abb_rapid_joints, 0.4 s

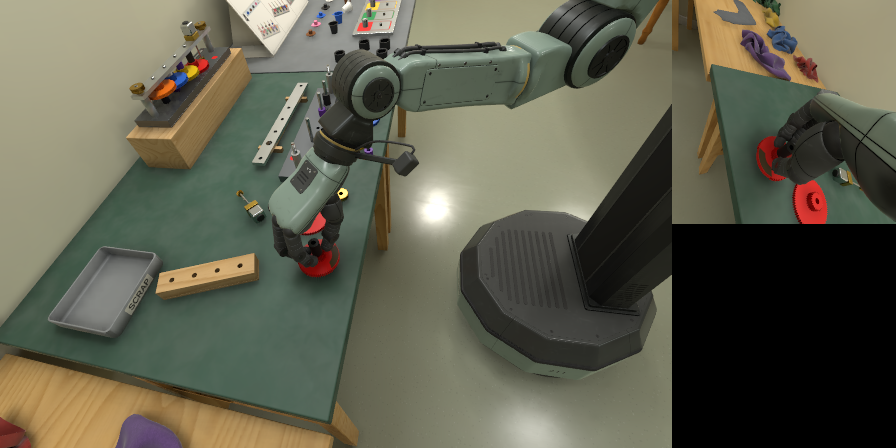R joints -32 22 83 9 -66 -13, 609 384 858, 3 4 -100, 72 69 5, 15, tips 18 39 149, 30 72 150, 8 72 150, -14 51 68. Torso joints 680. Base. Camera 450 665 1310, 24 -58 -78, -97 -20 -15
MoveAbsJ [-31.8,21.8,83.0,8.5,-66.0,-12.5], vmax, fine, tool0;
g_MoveTo 14.7;
Set_thumb [18.2,38.6,148.6];
Set_index [30.1,72.3,149.6];
Set_middle [7.5,72.4,149.6];
Set_ring [-13.7,51.5,67.6];
Set_torso [680.0];
Set_base [0.0,0.0,0.0];

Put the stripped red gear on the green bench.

MoveAbsJ [-31.8,21.6,82.6,8.6,-65.4,-12.6], vmax, fine, tool0;
g_MoveTo 0.1;
Set_thumb [20.2,46.6,146.6];
Set_index [29.4,68.0,148.8];
Set_middle [7.5,69.8,148.6];
Set_ring [-13.6,50.7,68.1];
